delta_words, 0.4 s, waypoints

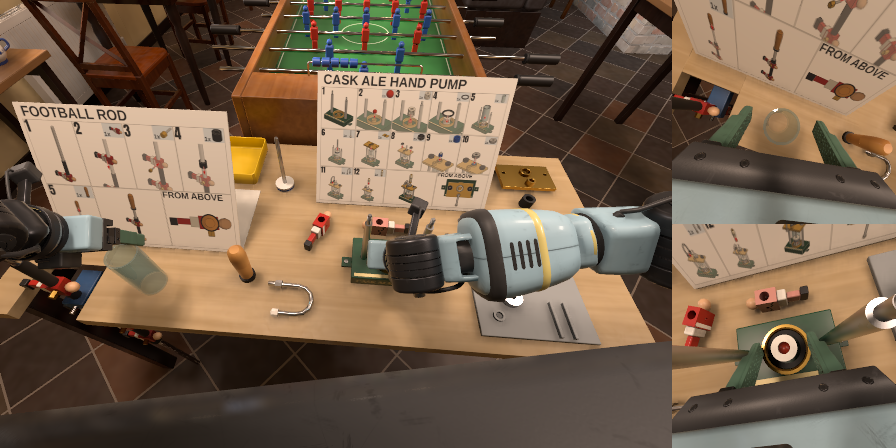R 114 526 312, 4 82 57, 100 0 -6, 62. L -393 435 276, -4 88 47, 100 0 9, 85. Base. Camera 581, 0 81 59, 100 0 0

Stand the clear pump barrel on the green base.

R left 1 up 20 near 15 close 1 L right 1 down 14
